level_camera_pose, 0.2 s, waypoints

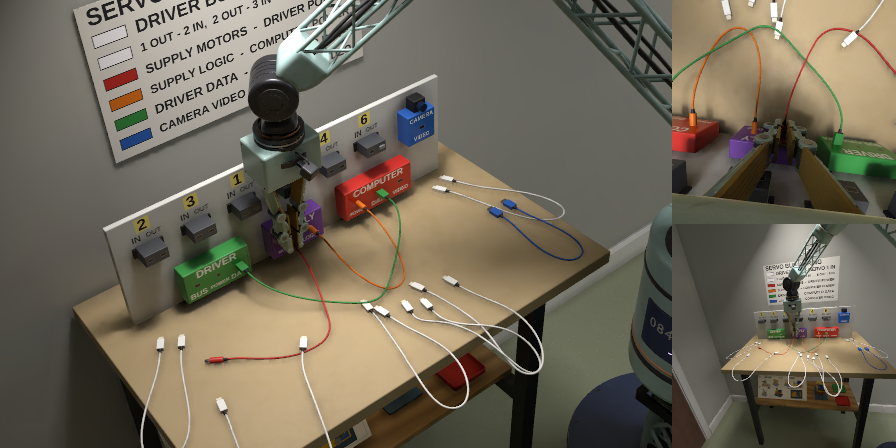R -172 1125 1333, -3 100 4, -81 0 -59, 10. Base. Camera 1198, -5 64 77, 100 8 0
R457781583497600504419500441010 B500500500

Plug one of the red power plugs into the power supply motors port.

R457781584496600506419500441000
